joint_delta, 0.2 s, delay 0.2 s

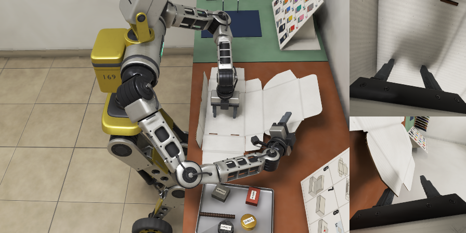R joints 36 36 -45 73 -44 41 -26, 568 -108 125, 44 89 -12, -32 29 90, 65. L joints 66 22 -97 107 64 -82 -6, 334 34 15, 0 1 -100, 100 -7 0, 70. Torso joints 387. Base. Camera 298 -1066 1221, -11 67 -74, 99 8 -7

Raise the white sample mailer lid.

R463495548526505573350489 L493498494490492509497499 B500500500
